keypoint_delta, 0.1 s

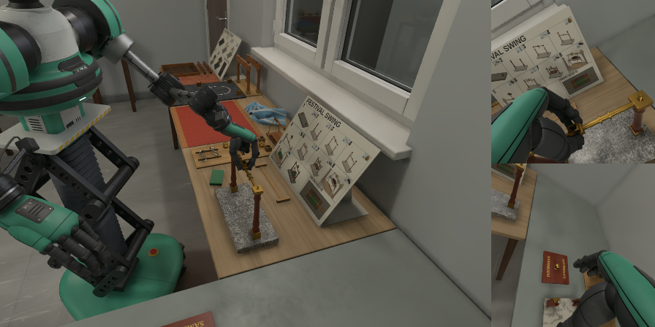R -305 439 335, 0 100 0, 99 0 -15, 96, tips 15 -12 123, 21 106 124, 4 106 125, -13 107 122, -28 104 102. L 2 491 687, 3 98 -21, -94 -4 -35, 12, tips 14 -33 124, 24 -59 126, 6 -60 125, -10 -43 56, -22 -42 51. Base. Camera 697, 1 58 82, 100 -1 0

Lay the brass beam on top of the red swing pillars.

R500500500 L500500500496500498504501501t500501500i500499500m500499500r500500500l501501500 B500500500
